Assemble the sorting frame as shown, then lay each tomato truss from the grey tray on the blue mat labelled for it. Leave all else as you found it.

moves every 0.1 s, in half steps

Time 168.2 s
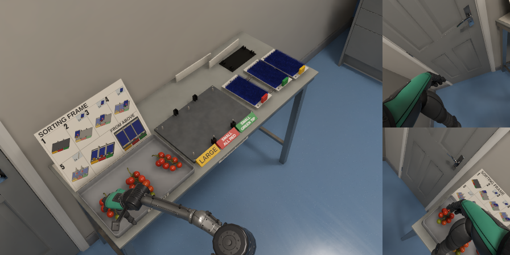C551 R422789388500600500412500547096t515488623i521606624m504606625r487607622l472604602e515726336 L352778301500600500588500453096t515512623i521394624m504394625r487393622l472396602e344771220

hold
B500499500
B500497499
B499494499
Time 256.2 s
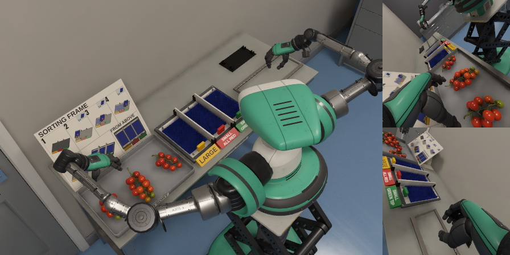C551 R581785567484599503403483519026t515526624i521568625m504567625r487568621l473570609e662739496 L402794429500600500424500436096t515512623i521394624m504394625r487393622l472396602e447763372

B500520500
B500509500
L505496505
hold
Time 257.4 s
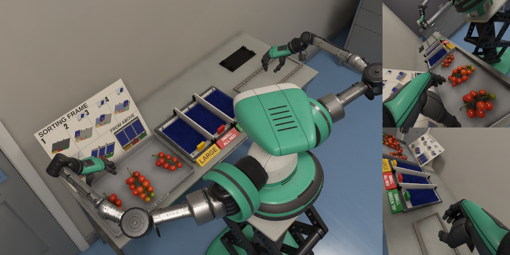C551 R578785564483599503403483519026t515526624i521568625m504567625r487568621l473570609e658739493 L399793426500600500424500436096t515512623i521394624m504395625r487393622l472396602e443763368

Li496500500m501553477r501548490l503533506
Li495500500m502552460r502562461l507560489
Lm502530456r502543450l507557460
Lm501510472r501517459l502529455
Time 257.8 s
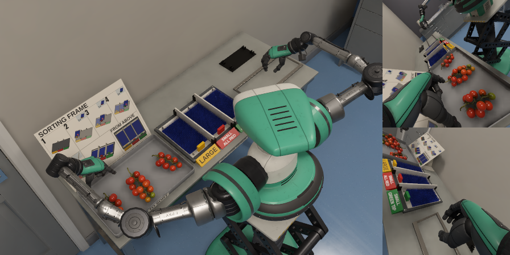C551 R578785563483599503403483519026t515526624i521568625m504567625r487568621l473570609e658739493 L399793426500600500424500436072t515512623i516395624m506454587r489458586l478456591e443763368

Lr501503484l500505470
Lm500501497r500500497l500498489
Lr500500498
Lr500499496l501500498
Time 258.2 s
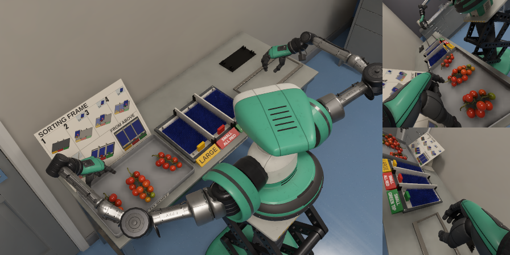C551 R578785563483599503403483519026t515526624i521568625m504567625r487568621l473570609e658739493 L399793426500600500424500436072t515512623i515395624m506456575r490460570l478461561e443763368

Lr500500498
Lr500500498
hold
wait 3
L495512505t500496501i500509502
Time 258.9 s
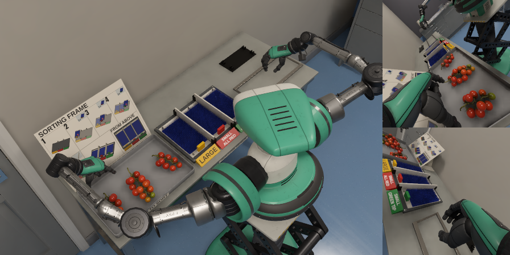C551 R578785563483599503403483519026t515526624i521568625m504567625r487568621l473570609e658739493 L399793426500600500424500436072t515512623i515395624m506456575r490460566l479461559e443763368

L488526509t500491502i500515502
L482540514t500489501i500516501
L480546516t500487500i500512500
L482540514t500490500i500511500
